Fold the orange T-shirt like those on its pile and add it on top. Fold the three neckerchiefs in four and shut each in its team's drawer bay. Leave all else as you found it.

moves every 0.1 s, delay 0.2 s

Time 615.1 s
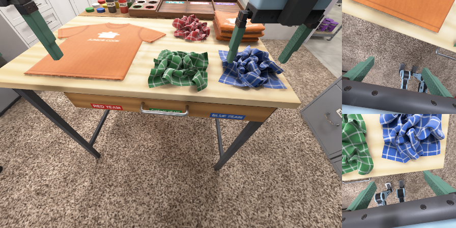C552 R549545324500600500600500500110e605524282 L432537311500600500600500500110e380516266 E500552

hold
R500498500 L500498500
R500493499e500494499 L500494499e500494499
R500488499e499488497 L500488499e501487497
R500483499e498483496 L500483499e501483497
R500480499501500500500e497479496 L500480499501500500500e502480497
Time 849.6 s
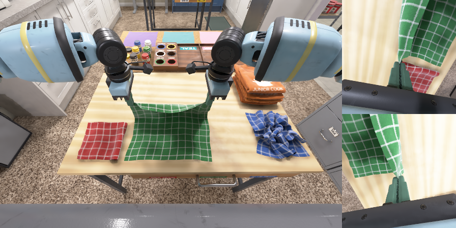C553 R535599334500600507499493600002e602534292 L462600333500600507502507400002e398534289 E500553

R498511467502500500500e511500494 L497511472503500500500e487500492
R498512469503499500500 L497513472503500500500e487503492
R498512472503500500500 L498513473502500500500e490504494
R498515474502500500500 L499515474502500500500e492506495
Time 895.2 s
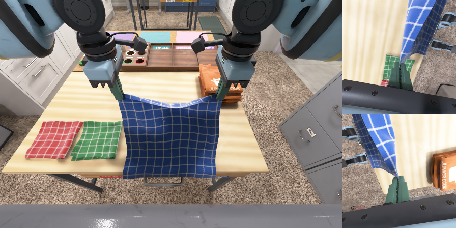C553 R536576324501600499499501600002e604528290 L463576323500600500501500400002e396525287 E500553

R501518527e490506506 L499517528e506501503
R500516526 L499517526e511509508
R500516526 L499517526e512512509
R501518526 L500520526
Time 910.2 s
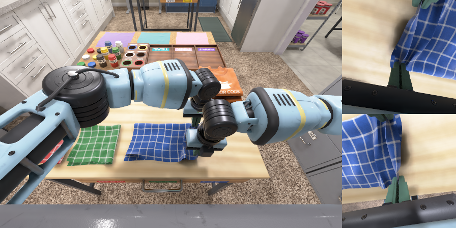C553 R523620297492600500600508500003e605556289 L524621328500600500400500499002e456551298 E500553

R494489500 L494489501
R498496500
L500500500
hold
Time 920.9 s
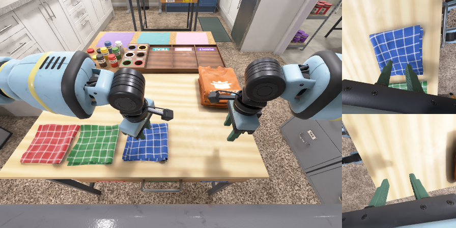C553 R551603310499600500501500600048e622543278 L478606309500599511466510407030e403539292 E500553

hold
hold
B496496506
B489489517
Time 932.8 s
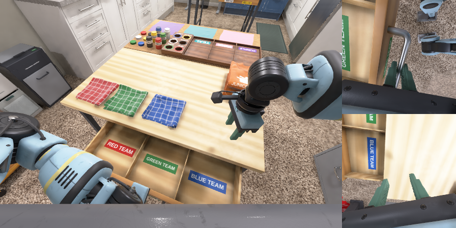C553 R551603310500600500499500600048e622543278 L475646259504599511467512407012e406574286 E500553

Le502500501
hold
hold
hold
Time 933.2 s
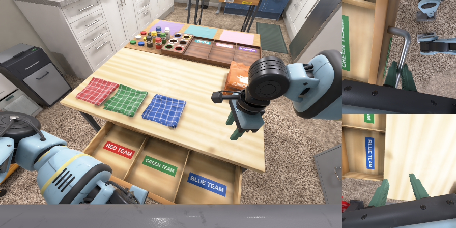C553 R551603310500600500499500600048e622543278 L475645258504599511467512406012e406573287 E500553

R499501502500499500500 L501501498498501501514
R498501504500498500503 L501501499498501501516
R497501506500498500500 L501501499
R496500508500498500500 L500499500498500501500
R495501510500496500495 L499495501496500501500
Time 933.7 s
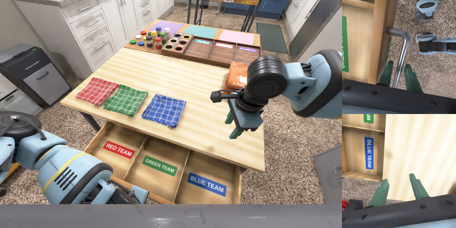C553 R550603311500600500497500600051e621543280 L475646257504599509466510407028e407573287 E500553

R495502511500493500500 L500489502495500502500
R494502513500492500500 L500482500494500502500
R493502514500493500500 L501477499493500502500
R492502515501493500500 L500475500493500503500
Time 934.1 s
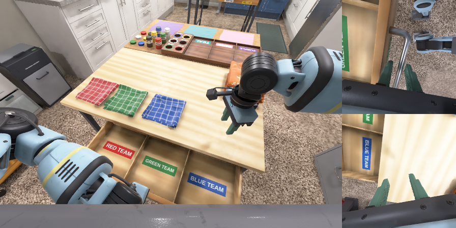C553 R548604316500600500488500599046e617544282 L475641257501600502466502406028e406569289 E500553

R492502517501492500500 L500475502494499503500
R492502518500491500500 L500477505497495502500
R491503518500490500500 L500480510499490501500
R491503518500490500500 L500482516500487500500
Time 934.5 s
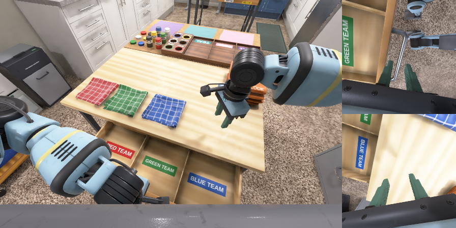C553 R545605324500600500476500597046e612545286 L475630258498600494469494405028e406562291 E500553

R491502519500490500500e486498509 L499483522501487500504
R490501519501490500500e485497509 L498483528501488501500
R489500519501490500500 L498484532500487501500
R489502518500489500500 L500485535501487501500
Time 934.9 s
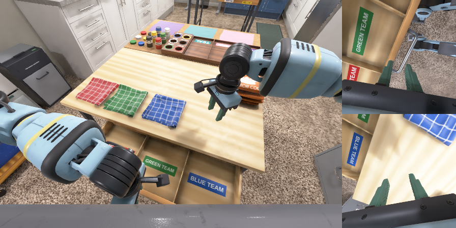C553 R540606332500600500461500592046e605545291 L474622268498600495488494401032e402556290 E500553

R489503517500489500497 L502486535501487501503e497486501
R490503517500490500507 L506488534501487500500e502488503
R490502518500490500500 L509491533501487500500e506492504
R489502518501490501500 L510494532501485501500
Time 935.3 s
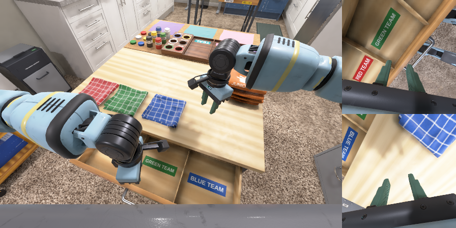C553 R536607339500600500447500585043e598545294 L475616283499600495508495400035e400550290 E500553

R489503517501490501500 L511495532502483501503
R489505516501489501500 L513497532502481501500
R487504516502489502500 L515496533503481500500
R486505516502490502500 L516496534503481500500
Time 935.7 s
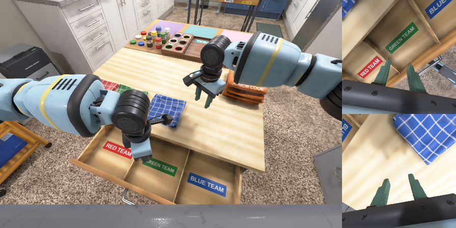C553 R531608347499600500434499575043e590547297 L480614297498600496533497406038e405549293 E500553

R487505514501490501500 L517496536503481501504
R488505513501490501500 L517496534502481501500e522495507
R488505513501490501500 L516497532502481501500
R489505512501489501500 L515499528503481501500
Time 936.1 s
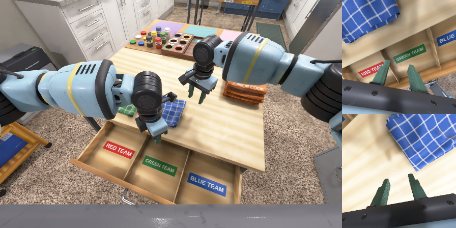C553 R525611353497600501423497564043e582549299 L487612312498600499559501419042e414549296 E500553

R489506510501489501500 L513501524503482500500
R491505509501491501500 L512501521502484500500
R492505507501493501500 L512502518502487501504
R492505507501494501500 L514503515502489502500
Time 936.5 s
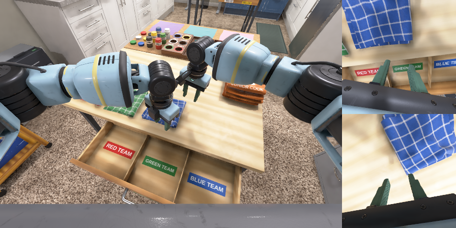C553 R520613358495600501414495551043e575551300 L493613324496600501578504438042e422549298 E500553

R492506507501494501500 L514505514502489501497
R492506507502493501500 L514507513501489501500
R493506506502493501500 L514509512501489501500
R494506504501493501500 L514510509502489501500
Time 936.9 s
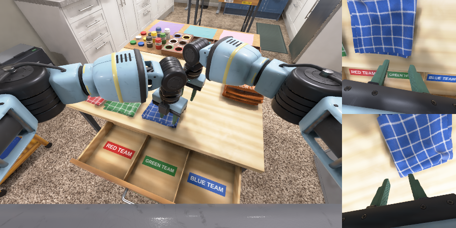C553 R517616361493600502410493542043e569552301 L499615330494600502588507453043e432551300 E500553

R495506503501494501500 L512509506502490501500
R497503502 L507505503501494501500
R498501501500499500500 L502502501
hold
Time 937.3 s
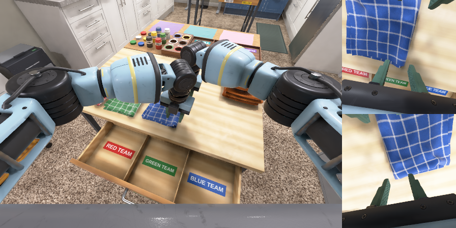C553 R515618362492600503407491535043e566554301 L504618333492600503593509465043e439553300 E500553

hold
R500510500 L500510500e500502500
R500521500 L500520500e502507500
R500524499e496509499 L500522500e503510499
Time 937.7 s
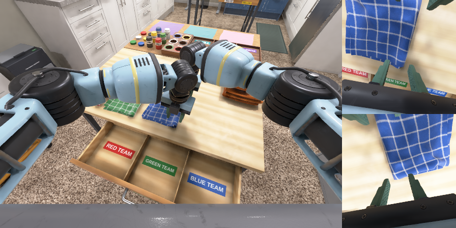C553 R514619363492600503406491534043e566555301 L504620333492600503593509466043e439553300 E500553

R501518500 L501518501
R502512500 L501513501
R501510499500500500497 L501510501500499500497
R500505500500500500507 L500505501
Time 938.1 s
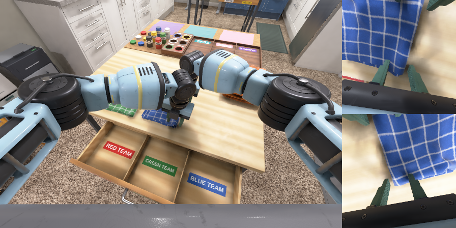C553 R515627362492600503406491534043e564558300 L504628333491600503593509465043e441557299 E500553

R498503500501500501506 L499505501501500501495
R498503501500500502500 L498505502
R496503501500500503505 L496504502501500502497
L495504502
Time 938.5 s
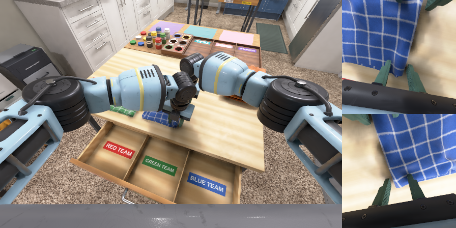C553 R515628363491600503407491534037e564558300 L505628333492600503593509465037e441557299 E500553

R496503501501499502505 L494504503501499503495
R495503502 L493504503
R495503502500500502506 L492504503501500503495
R494503502 L491504503501500503500
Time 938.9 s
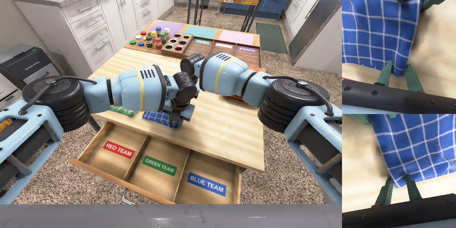C553 R514628363490599504406489534030e565558300 L505628333491600504593510466031e441557299 E500553

R494503502501500502506 L492504503501500503496
R494503502 L492504504501500503500
R495503502501500503504 L492504504501500503494
R494503502 L492505504501499503500
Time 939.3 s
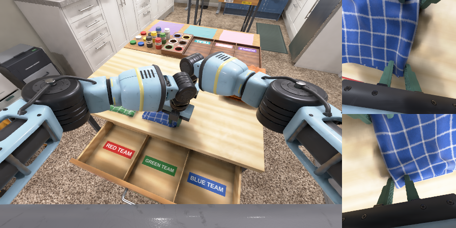C553 R513628363489599504407488534025e564559300 L503628334489599505593512466025e441557299 E500553

R497503501500500501504 L493505503501499503494
R497503501500500501500 L492505503501500504500
R499504501500500501492 L493505503501500504494
R499504501500500501500 L493505503
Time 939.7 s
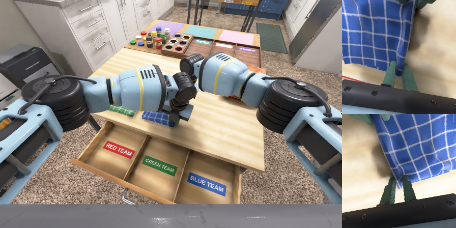C553 R511628364486599505407485534018e564559300 L503628334488599505593513466016e441557299 E500553

R500504502500500501497 L494505502501500502495
R499504502500500501500 L493505502501500503500
R499504502500500501500 L495505501500500502495
R499504502500500501500 L496505500500500502495
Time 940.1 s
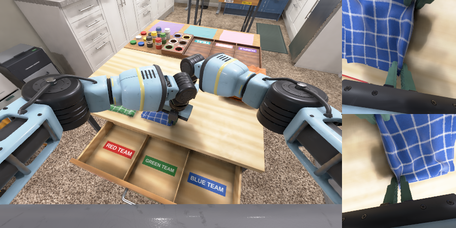C553 R511628364483598506407482533008e565560300 L501628335484599507593517466010e442556299 E500553

L497505500500500502500
hold
R500504501 L497505500
hold
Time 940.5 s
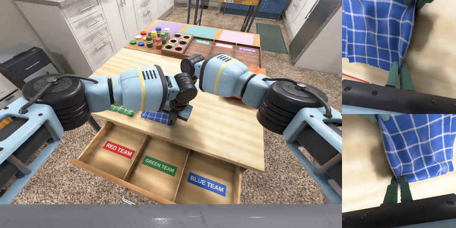C553 R510628364482598506408481533008e565560300 L500628335483598507592519466006e442556299 E500553

hold
R504501499500500499500 L501502499499500499500
R508497498499500498500 L505499497499500498500
R511495497499501497500 L509496496499500497500
R513494495499501496500 L512495496499500497500
R514496494499500497500 L514496495499500498500
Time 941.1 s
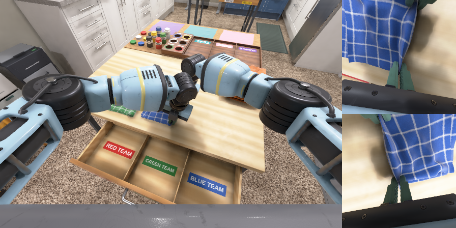C553 R512627363484599505407483534007e568559300 L502627334485599506593517466006e442556299 E500553

R514499494 L515498494499500498500
R516500494499500499500 L516500493
R517500494499500498500 L519500492499500499500e514499498
R518499494 L521500491499500499500e516498498
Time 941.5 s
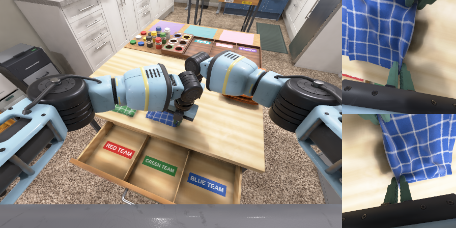C553 R518626360487599505407487534007e574558299 L508626332488599505593513466006e446557298 E500553

R519499494500500498500 L521500491500500498500
R520500494e518495497 L522500492
R520499494499500499500 L522499492499500499500
R522499494499500499500 L521499492499500499500
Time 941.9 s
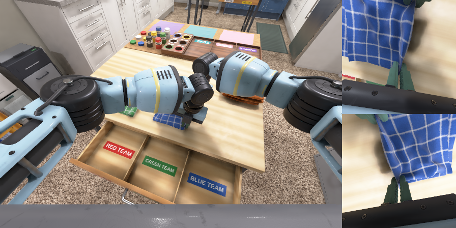C553 R525625358490599504407489534007e580557298 L516626328490599504593511466006e451556298 E500553

R523500493499500498500 L520500492499500498500
R524499492 L520499493
R525499491500501499500 L519499493499501499500
R527500488499507498500 L518500491499507499500
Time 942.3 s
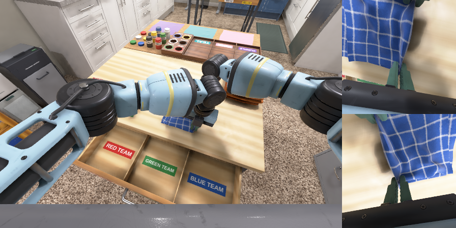C553 R536625355492600503406492534007e591556296 L527626325492600503594508466006e461558296 E500553

R529501484499514498500 L517500490500514498500
R529501482499517499500e530495486 L516500489500517498500
R529501479499517499500 L514500488499517499500
R526500478499516499500 L511501488499517499500
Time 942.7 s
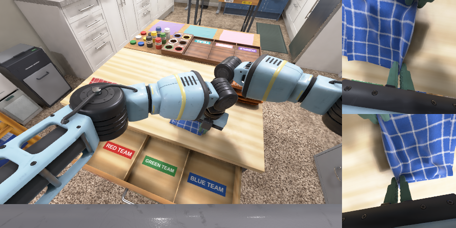C553 R548625349495600503412494547007e604555291 L534626321495600503588506453006e466558294 E500553

R523500477499516499500 L507501488499516499500e500498500
R519501477499517499500 L503500490499517499500e498497501
R516501478499518499500 L500500492500517499500e496498502
R512500477500518500500 L498501492500517500500
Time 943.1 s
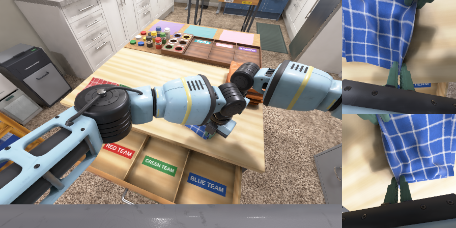C553 R559625339497600503426496567007e615553283 L539626316497600503574504432006e467557293 E500553

R510500476500517500500 L497501492500517500500
R508500475500517500500 L497500492500518500500
R506500475499517500500 L497500491500518500500
R505500475499517500500 L497500491499517500500
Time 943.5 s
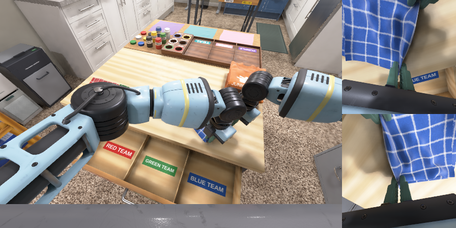C553 R564625329498600504447496585007e623553276 L538626312499600504553504415007e464558295 E500553

R504500475500517500500 L496501492499517500500
R502500475500518500500 L496501492500517501500
R501500476499518500500e508497491 L496501492500517501500e495496502
R499500475499517500500 L495500493500517500500e493495503
